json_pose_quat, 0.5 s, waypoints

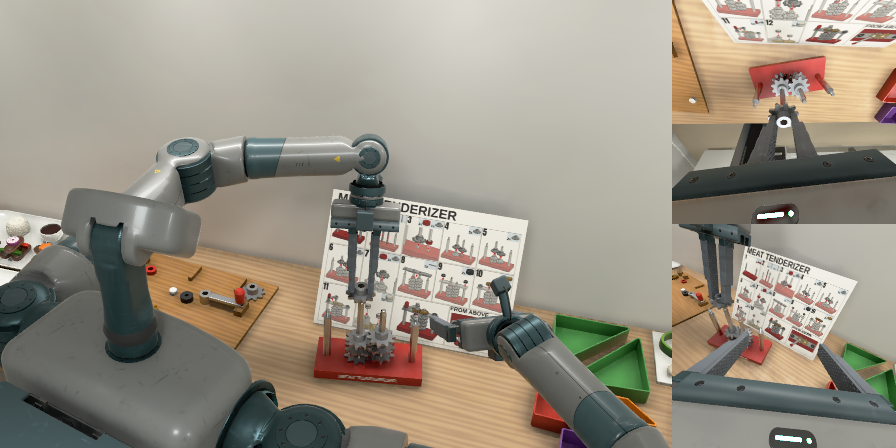R 608 -273 228, 65 53 -54, 63 -78 0, 128. L 606 -48 213, -31 -14 -94, 41 -91 0, 25. Base. Camera -460 -565 1169, 73 39 -57, 49 -87 2
{"right": {"position": [0.608, -0.273, 0.228], "rotation": [0.159, -0.828, -0.294, -0.450], "gripper": 0.128}, "left": {"position": [0.606, -0.048, 0.213], "rotation": [0.038, 0.963, 0.206, -0.169], "gripper": 0.025}, "base": [0.000, 0.000, 0.000]}

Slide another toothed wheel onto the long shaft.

{"left": {"position": [0.606, -0.050, 0.200], "gripper": 0.000}}
